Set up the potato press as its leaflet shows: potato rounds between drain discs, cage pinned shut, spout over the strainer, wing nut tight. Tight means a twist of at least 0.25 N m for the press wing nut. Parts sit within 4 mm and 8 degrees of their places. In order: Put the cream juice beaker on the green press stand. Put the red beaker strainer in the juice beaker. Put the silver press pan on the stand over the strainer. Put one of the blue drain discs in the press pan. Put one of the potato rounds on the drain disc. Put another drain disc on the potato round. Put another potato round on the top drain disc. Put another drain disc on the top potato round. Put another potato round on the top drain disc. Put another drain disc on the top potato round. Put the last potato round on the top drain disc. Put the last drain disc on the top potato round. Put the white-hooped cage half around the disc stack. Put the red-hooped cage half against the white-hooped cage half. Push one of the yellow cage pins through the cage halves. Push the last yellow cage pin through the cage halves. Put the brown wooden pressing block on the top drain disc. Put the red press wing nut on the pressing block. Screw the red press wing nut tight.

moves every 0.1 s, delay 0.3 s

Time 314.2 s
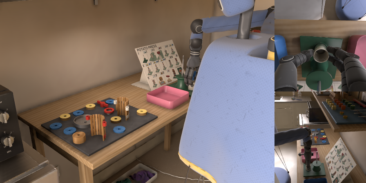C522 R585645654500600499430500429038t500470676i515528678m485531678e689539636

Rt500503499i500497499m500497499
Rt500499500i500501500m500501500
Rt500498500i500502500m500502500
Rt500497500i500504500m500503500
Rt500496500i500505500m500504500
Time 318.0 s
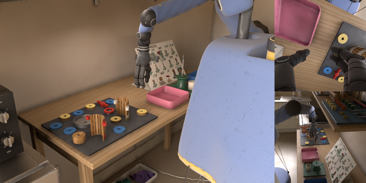C522 R502625599501600500461500408066t500455676i515543678m485543678e599503634

R453498468500495501500e453502481
R456500468500495501500e455503481
R458503469500494501500e457505480
R461506470500495501500e459508481
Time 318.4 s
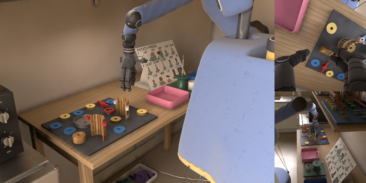C522 R483625587501600500469500405066t500455676i515543678m485543678e578502626

R464511472500496501500e461511483
R476523481e470517492
R491533491500499501500
R499532498
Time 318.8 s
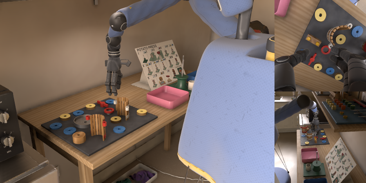C522 R465627575501600500477500403066t500455676i515543678m485543678e559503617

R500524500
R499512499
hold
R500499498
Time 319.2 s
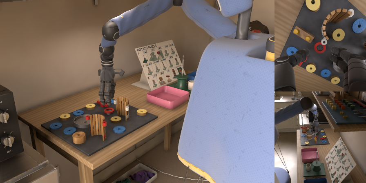C522 R459638570500600500479500402066t500455676i515543678m485543678e549510615

hold
hold
hold
hold
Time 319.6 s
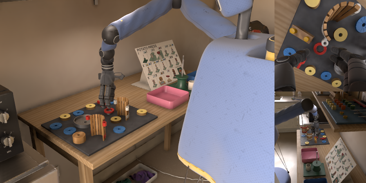C522 R458642570500600500479500402066t500455676i515543678m485543678e548512616

hold
hold
R501499498
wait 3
R499503499
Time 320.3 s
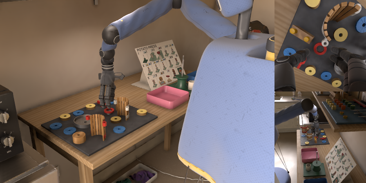C522 R459642570500600500479500402066t500455676i515543678m485543678e549512616

R499507499
R499512499500499500500
R499514498e493509500
R499517498
R500516499501499500500
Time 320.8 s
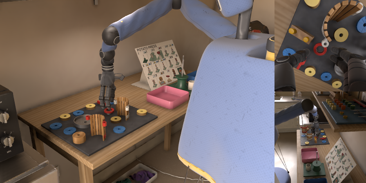C522 R458643570500600500479500402066t500455676i515543678m485543678e548514617

R501514500
R500509500
R500504499500500500500
hold
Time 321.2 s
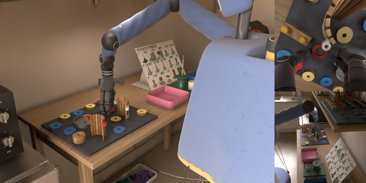C522 R458650570500600500480500402066t500455676i515543678m485543678e545517617

hold
hold
Rt500505500i500495500m500495500
hold
Rt500505500m500495500
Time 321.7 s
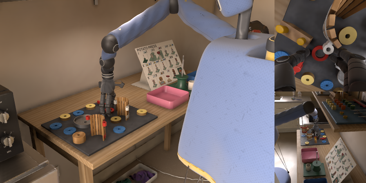C522 R458653570500600500480500402066t500455676i515543678m485543678e545519617

Rt500505500i500496500m500495500
Rt500505500i500496500m500495500
Rt500505500i500496500m500495500
Rt500505500i500496500m500495500
Rt500501500i500496500m500499500
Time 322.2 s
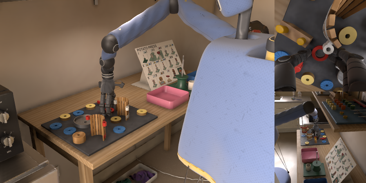C522 R458653570500600500480500402056t500460677i515538678m485538678e545519617

Ri500496501
Rt500504499i500498500m500496499
Rt500510498i500496499m500493498
Rt500514497i500493498m500490498
Ri500492498
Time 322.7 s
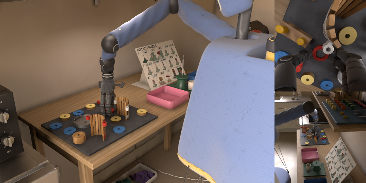C522 R458653570500600500480500402048t500464677i515534678m485535678e545519617

R500495499i500491498m500489498
R499487500
R499475500
R500464500t500512497e509479494
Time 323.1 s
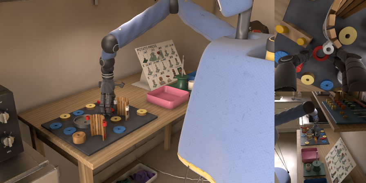C522 R458653570500600500480500402045t500466677i515534678m485534678e545519617

R501455501e512473492
R501449502e515471492
R510454508500502499500
R524469518500506499500
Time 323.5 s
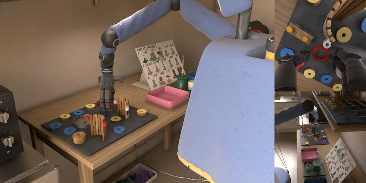C522 R458644570500600500480500402045t500466677i515534678m485533678e548513616

R537483526500508499500
R542491529500509500500e544497523
R545494526500509500500e545497522
R549496522500508499500e547499522
